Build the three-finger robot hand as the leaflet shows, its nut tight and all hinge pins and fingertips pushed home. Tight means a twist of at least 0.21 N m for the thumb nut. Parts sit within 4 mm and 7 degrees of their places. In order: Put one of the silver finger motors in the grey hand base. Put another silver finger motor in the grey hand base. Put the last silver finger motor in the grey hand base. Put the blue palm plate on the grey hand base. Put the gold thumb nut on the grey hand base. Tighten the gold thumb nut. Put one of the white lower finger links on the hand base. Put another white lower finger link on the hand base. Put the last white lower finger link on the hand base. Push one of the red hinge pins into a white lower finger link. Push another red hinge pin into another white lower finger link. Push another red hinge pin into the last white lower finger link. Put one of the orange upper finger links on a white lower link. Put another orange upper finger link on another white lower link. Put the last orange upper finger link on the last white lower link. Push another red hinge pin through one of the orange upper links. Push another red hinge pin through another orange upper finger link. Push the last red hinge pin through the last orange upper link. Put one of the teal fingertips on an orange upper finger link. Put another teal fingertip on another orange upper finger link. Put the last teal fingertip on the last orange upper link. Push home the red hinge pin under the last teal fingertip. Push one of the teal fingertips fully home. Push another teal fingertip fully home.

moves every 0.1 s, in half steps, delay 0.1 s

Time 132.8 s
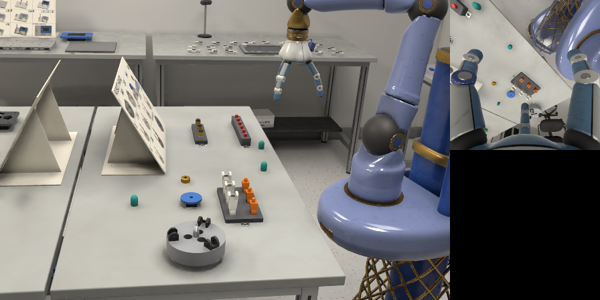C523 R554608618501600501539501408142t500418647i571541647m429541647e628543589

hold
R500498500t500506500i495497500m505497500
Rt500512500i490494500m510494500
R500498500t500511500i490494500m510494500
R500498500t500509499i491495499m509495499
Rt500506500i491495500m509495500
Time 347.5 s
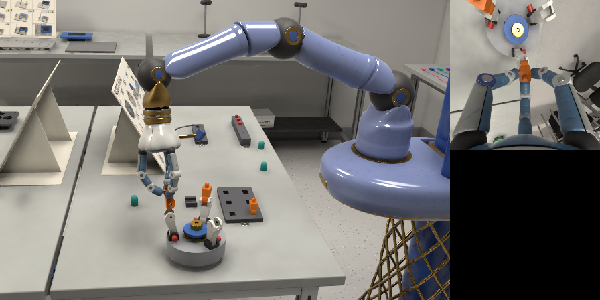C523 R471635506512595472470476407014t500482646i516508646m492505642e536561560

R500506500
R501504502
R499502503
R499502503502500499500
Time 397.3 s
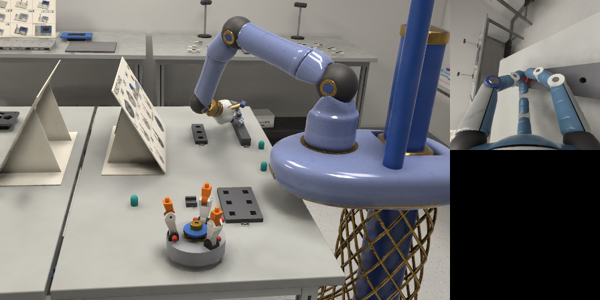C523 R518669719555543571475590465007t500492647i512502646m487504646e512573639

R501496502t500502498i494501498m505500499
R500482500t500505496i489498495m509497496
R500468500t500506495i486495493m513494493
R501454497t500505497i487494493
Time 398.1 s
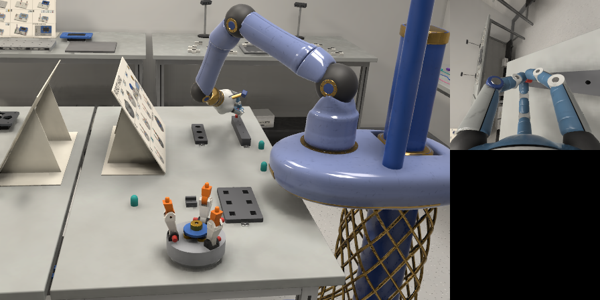C523 R518655715555544571473590465003t500495645i511502646m488504646e515558633

R478440385508508521500i488497494e516418434
R478450373510512529500
R479460372510516536500
R479464372510520540500t500503499m513496493
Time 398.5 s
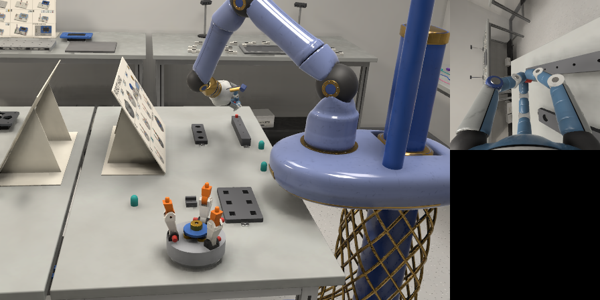C523 R513644691550549571456585472003t500495645i511502646m488504646e519542619

R478470371509520542500
R477474369509522542500
R476476367509524542500i487497494
R477478365507524543500
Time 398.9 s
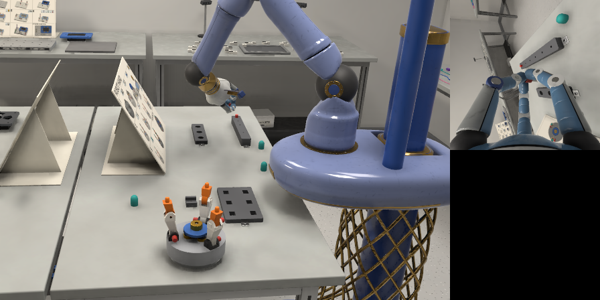C523 R508637665543558569429569486003t500495645i511502646m488504646e525531605

R477480360507524543500
R480482365506526541500e529474455
R478486366504528542500
R479488363503528540500
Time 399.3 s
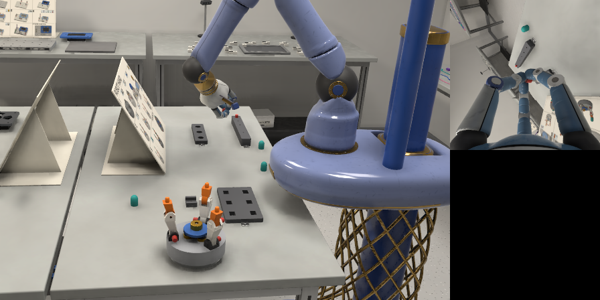C523 R503633637535567566410544502003t500495645i511502646m488504646e532525594

R478488359503528540500m513497493
R480488362500528539500i487497493
R483488366500528539500t500502499
R482488369500530539500
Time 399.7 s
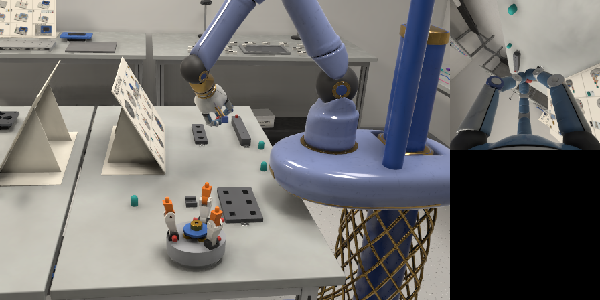C523 R498630609526575561404517521003t500495645i511502646m488505646e536522584

R478490366498530539500
R477496365497532537500
R478500362497532537500
R477500365495532538500
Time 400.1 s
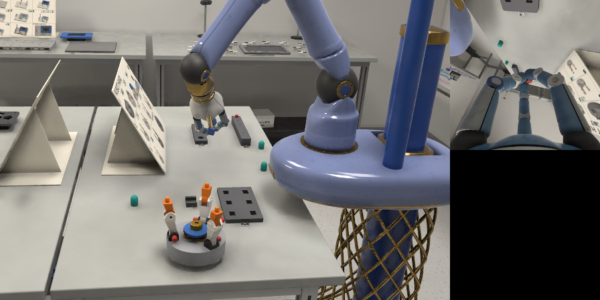C523 R494628582518581557409491541003t500495645i511502646m488505646e536524575

R477498365495532538500
R475500366492534537500e486522453
R474504364491534536500m514496493
R476504363490534534500
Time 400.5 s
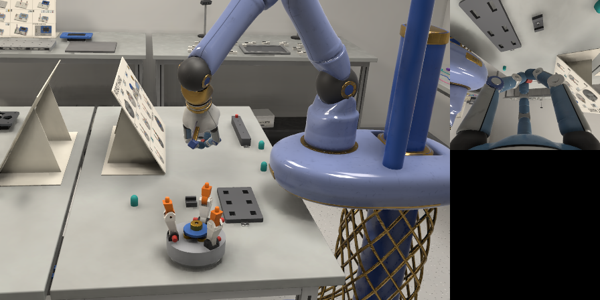C523 R489628554508586551427470562003t500495645i511502646m488505646e534528564

R479504363490534534500
R479506361488534535500
R478512362489534532500
R480518362487532529500
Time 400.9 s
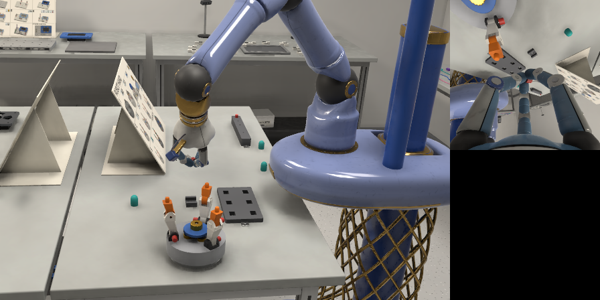C523 R484628526499590544452460579003t500495645i511502646m488504646e532537550

R483524366489528525500
R482530373491520520500i486498493
R482538380493514516500
R485544404495508510500
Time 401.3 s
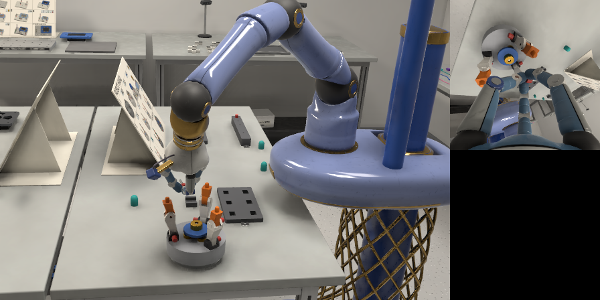C523 R480633500492591540474460588003t500495645i511502646m488504646e530554534

R490548436496504505500
R491548470
R494548494
R493538511e488506507
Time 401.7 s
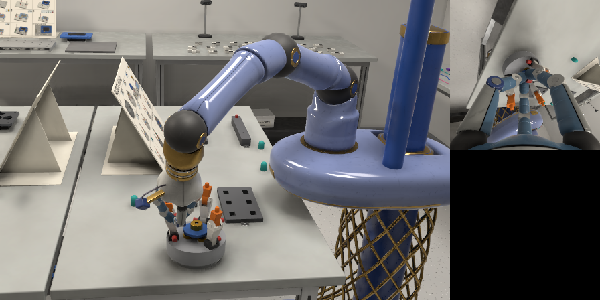C523 R478643489491592539478460589003t500495645i511502646m488504646e529566528

R493526520
R496512516
R498504508m515496492
hold
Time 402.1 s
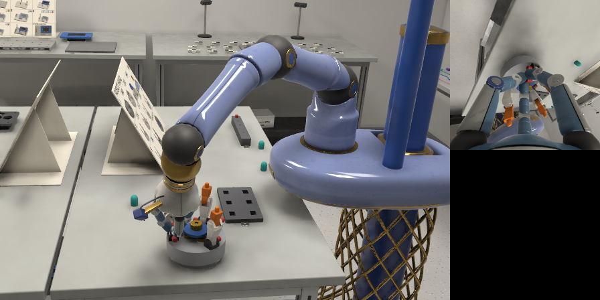C523 R477647492491592538478460589003t500495645i511502646m488504646e527565530

hold
Ri486499493
hold
hold
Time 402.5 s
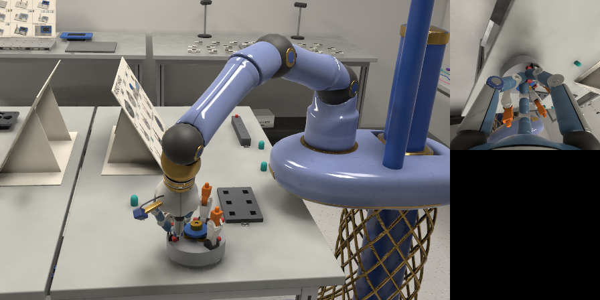C523 R477648492491592538478461589003t500495645i511502646m488504646e527565530

R494500501504504495500
R490500506507506491500
R490502511505504492500
R494500513502502496500
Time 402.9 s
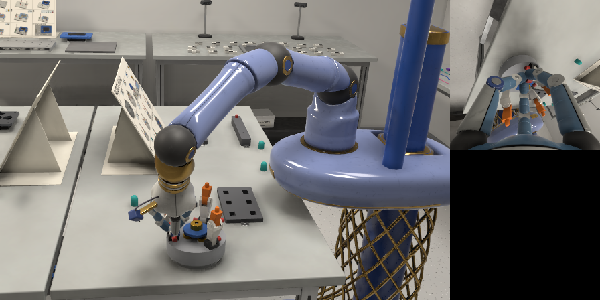C523 R476648493495591541478459589003t500495645i511502646m488504646e525570529

R497500511i485499493
R499500505
R499500505
hold
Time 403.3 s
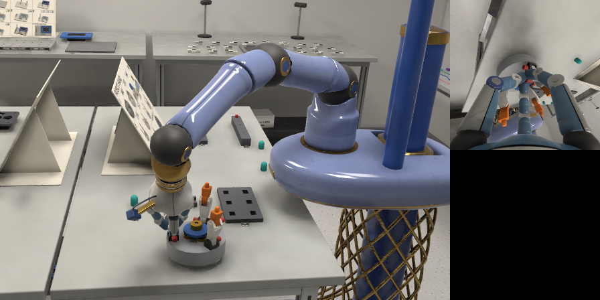C523 R475648494496591541478459589003t500495645i510502646m488504645e525569530

hold
hold
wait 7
R500498496
R503498489
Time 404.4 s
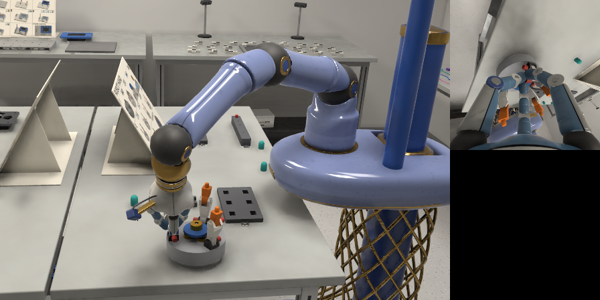C523 R475648494496591541479459589003t500495645i510502646m488504645e525570530

R504500488
R502500492
R500500496
Rm514496493
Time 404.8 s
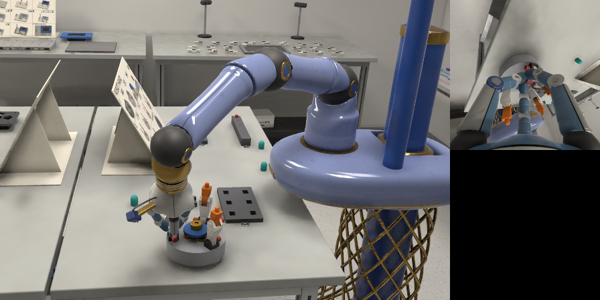C523 R476648492496591541479459589003t500495645i510502646m488504645e525572529

hold
hold
R498502508500500496500
R498504515499500494500
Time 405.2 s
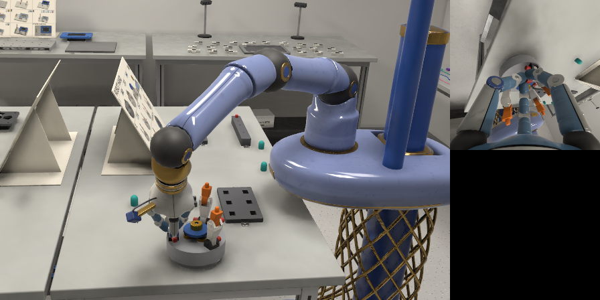C523 R476648492497591541478459589003t500495645i510502646m488504646e525572529

R498502515
R497498511499500498500
hold
hold
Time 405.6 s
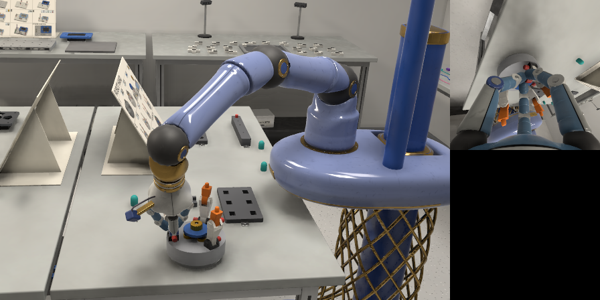C523 R475648494499591541477460589003t500495645i510502646m488504646e524571530

R498500504
hold
hold
hold
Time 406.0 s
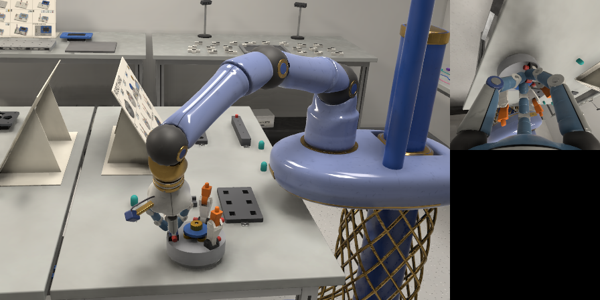C523 R475648494499591541477460589003t500494645i510502646m488504646e524571530

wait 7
R496500516
R492498526
R491498524
R495498515
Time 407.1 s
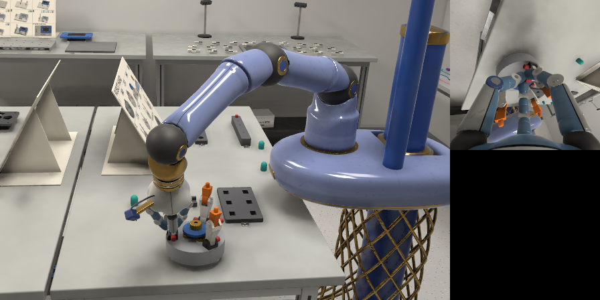C523 R475648496499591540477460589003t500494645i510501645m488503645e523568532

hold
R498498508
hold
hold
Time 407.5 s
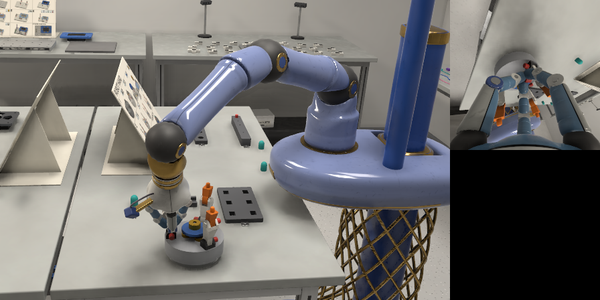C523 R475648497499591540477460589003t500493646i510500645m488503645e523568532

hold
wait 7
Rt500502499i488498494m513497493
Rt500501500i494500498m506499498
Rt500499500i500501500m499500500
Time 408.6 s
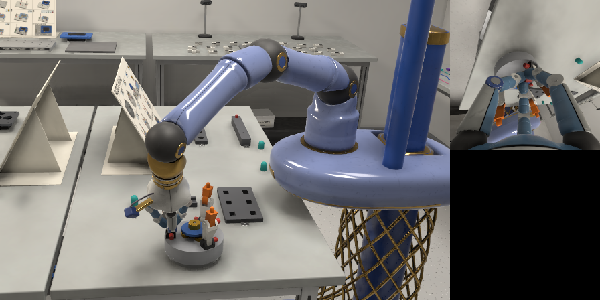C523 R475648497499591541477460589004t500493646i511500645m488503645e523568532

Ri501502500m499501500
Rt500499500i501502500m499502500
Rt500499499i501502500m498502500
Rt500498499i503503500m497502500
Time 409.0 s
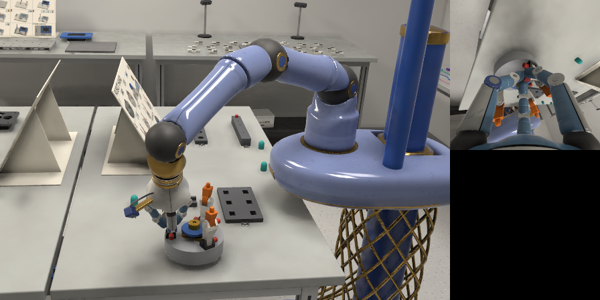C523 R474648498499591541477460589009t500490647i513500646m487504646e523568532

Rt500493499i504507500m496504500
Rt500492500i504508501m498503501
Rt500493500i501505501m500502501
Rt500498501m501501501
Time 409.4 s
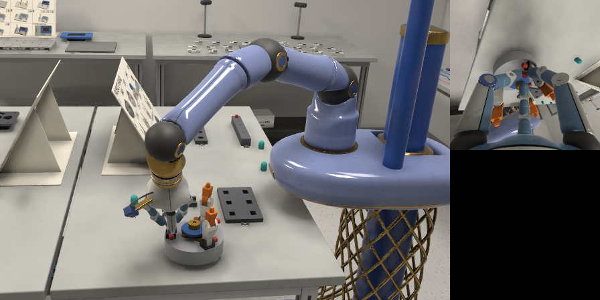C523 R474648498499591541477460589020t500482646i516507646m484508646e523568532

R502500492i499501500m501501500
R503500482
R502500476
R496502474
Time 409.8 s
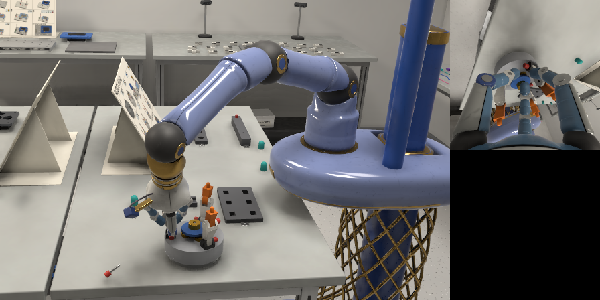C523 R474648495499591541477460589020t500482647i515509646m485509646e524571530

R488502479
R481504488
R484502500
R491500512
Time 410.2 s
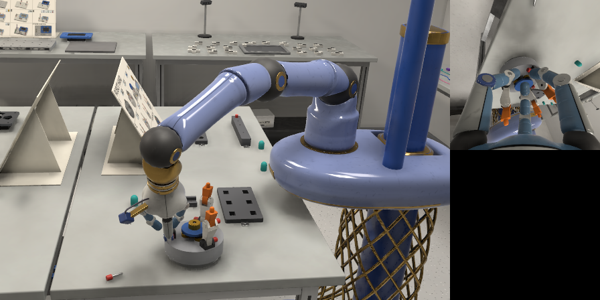C523 R472649492499591541477460589020t500482647i515509646m485509646e523580528

R497498518
R497498518
R497500511
R498500508
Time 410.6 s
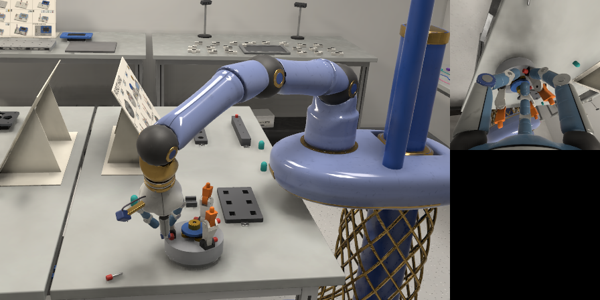C523 R471649495499591541477460589020t500482647i515509646m485509646e522575530

hold
hold
hold
hold
R501498497
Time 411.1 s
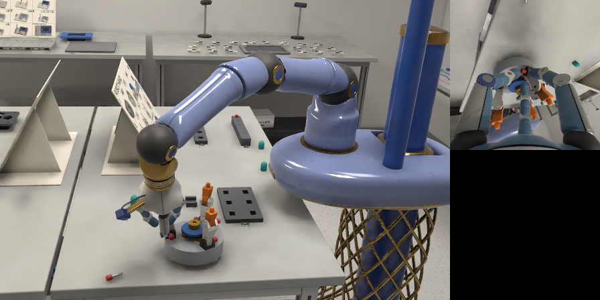C523 R471649496499591541477460589020t500482647i515509646m485509646e522574530

R500496496
R501496495
R501496495
hold
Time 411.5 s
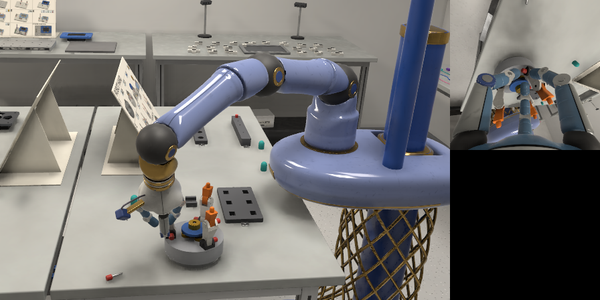C523 R471648495499591541477460589020t500482647i515509646m485509646e522576530

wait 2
Rt500497501i503502501m497502501
Rt500482505i516509505m484509505
Rt500459506i536521506m464521506
Rt500446500i545526501m452527500
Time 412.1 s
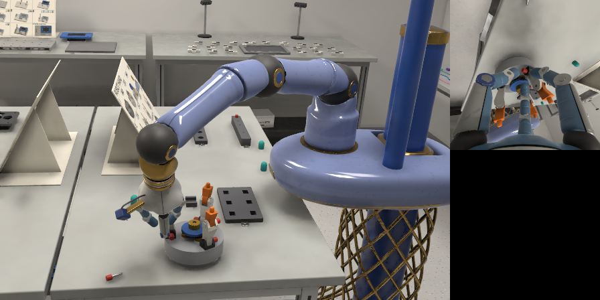C523 R471648495499591541477460589039t500472650i523513649m476514650e522576530

Rt500455495i541524495m459524495
hold
Rt500489496
hold
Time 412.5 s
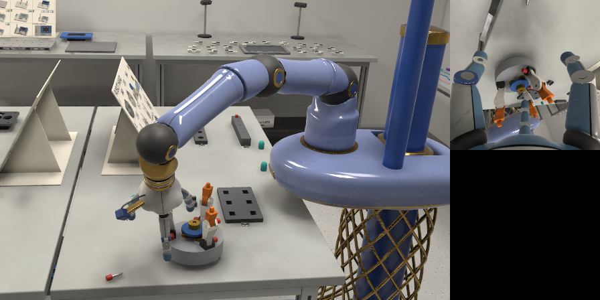C523 R471648495499591541477460589142t500420648i568539648m431540648e522576530

hold
Rt500505500i498499500m502499500
Rt500515500i493496500m507496500
Rt500513500i489494500m510494500
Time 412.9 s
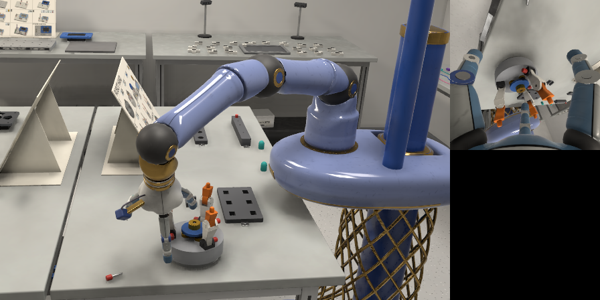C523 R471648495499591541477460589142t500421647i569540647m431540647e522576530

Rt500510500i490494500m509494500
Rt500505500i490494500m509495500
Rt500504500i490494500m509495500
Rt500504500i490494500m509495500
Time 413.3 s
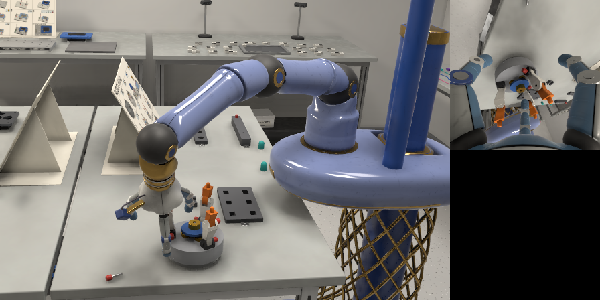C523 R471648495499591541477460589115t500435647i556532647m443533647e522576530

Rt500505500i490494500m509495500
Rt500507500i490494500m509495500
Rt500508500i490494500m510494500
Rt500508500i490494497m510494500
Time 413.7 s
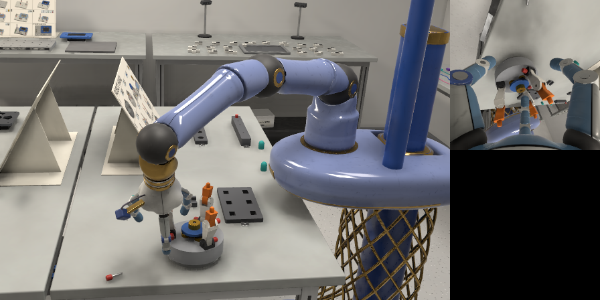C523 R471648495499591541477460589093t500441647i544525647m453527647e522576530

Rt500508500i490494492m510494496
Rt500508500i490494489m510494491
Rt500508500i490494489m510494487
Rt500511495i490495493m510494490
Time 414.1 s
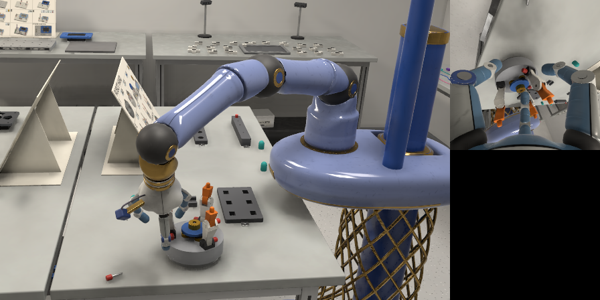C523 R471648495499591541477460589066t500451647i531518638m467519641e522576530

Rt500512490i491495496m510495494
Rt500512488i492495499m509495498
Rt500511490i495497499m506497499
Rt500509495i497498500m505497500
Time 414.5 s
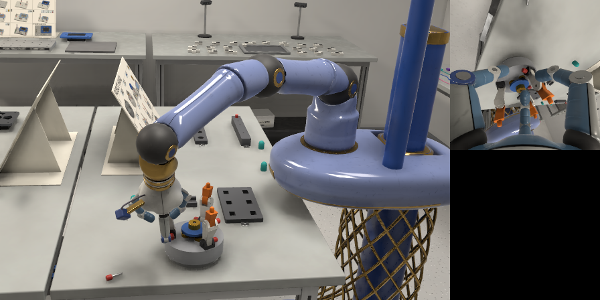C523 R471648495499591541477460589039t500466636i521512633m478513633e522576530

Rt500507498m503498500
Rt500505499
Rt500505500
Rt500505500
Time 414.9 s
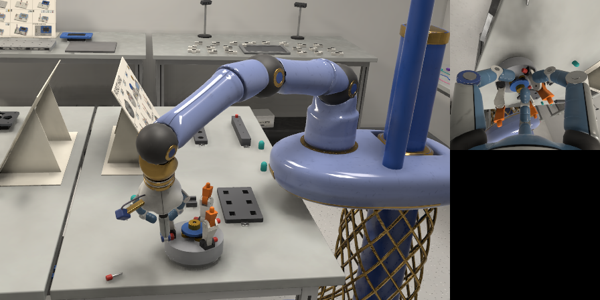C523 R471648495499591541477460589029t500475633i519511633m482511633e522576530

Rt500504499i497498498m503498498
Rt500502500i499500500m500500499
hold
Ri501501501m499501501
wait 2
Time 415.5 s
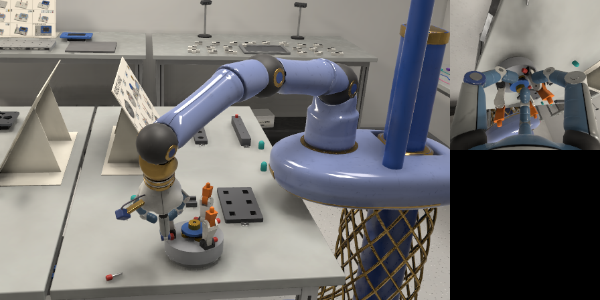C523 R471648495499591541477460589026t500479633i518511633m482511633e522576530

R501478502
R501456502
R501450502
R500460500
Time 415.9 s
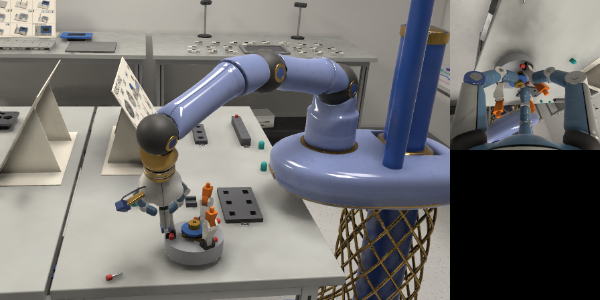C523 R471641495499591541477460589026t500479633i518511633m482511633e523572530

R498476501
R498490501
hold
R500498500
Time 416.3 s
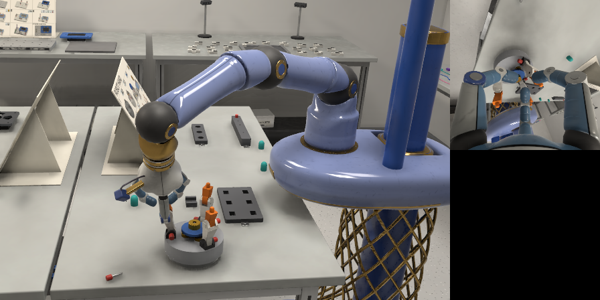C523 R471638495499591541477460589026t500479633i518511633m482511633e523572531

hold
R500500500
hold
hold
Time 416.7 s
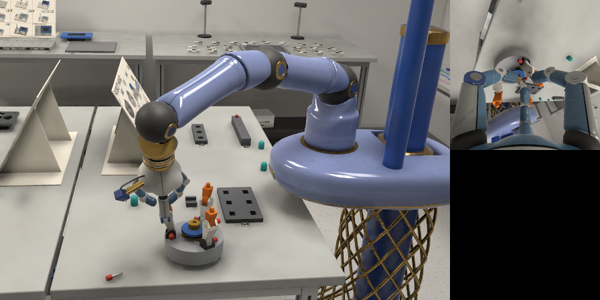C523 R471638495499591541477460589026t500479633i518511633m482511633e523572530

B501500500
B506499500
B514499500
B523498500
B531497500
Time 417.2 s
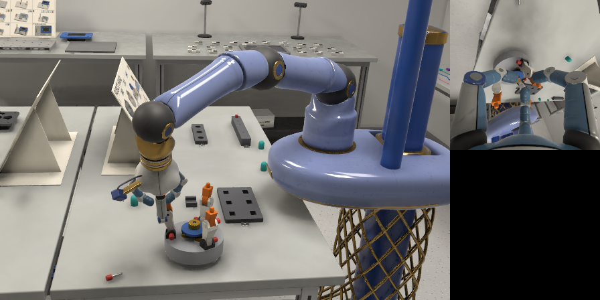C523 R467638495499591541477460589026t500479633i518511633m482511633e518572530

B535496501
B534496501
B530497501
B524498500
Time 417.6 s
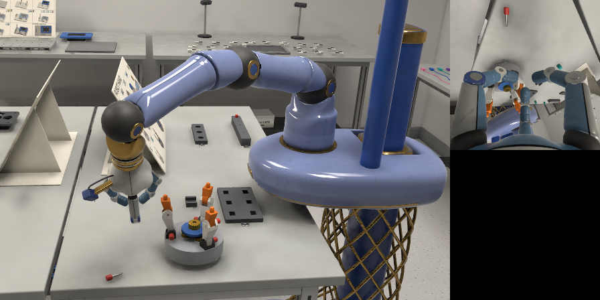C523 R453638494499591541477460589026t500479633i518511633m482511633e504572530

B516498500
hold
hold
hold
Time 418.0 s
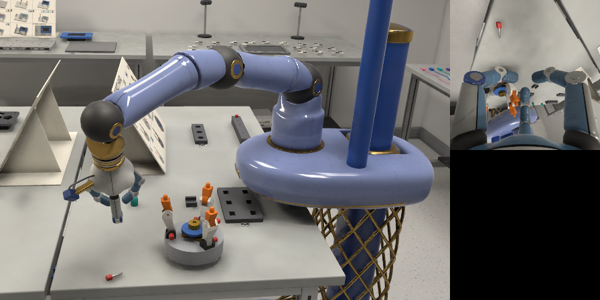C523 R447638494499591541477460589026t500479633i518511633m482511633e500572530

hold
hold
hold
R502500499500488496500
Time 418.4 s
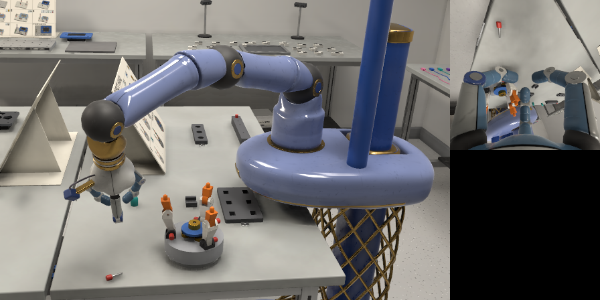C523 R448638494499591541477460589026t500479633i518511633m482511633e500572530

R502502496498476489500
R509502499496460481500
R513506502496448477500
R513508506493436474500
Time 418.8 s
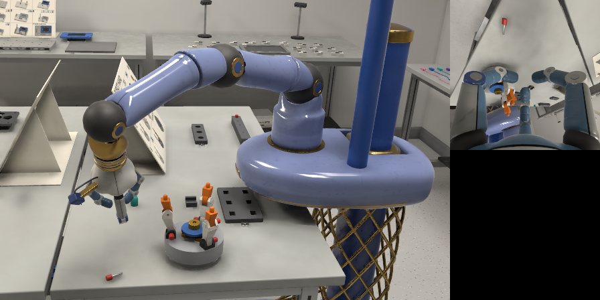C523 R449639493499592539455465582026t500479633i518511633m482511633e500568531

R514510508493428469500
R514512508493424469500
R512514504491424470500
R509518499492422472500
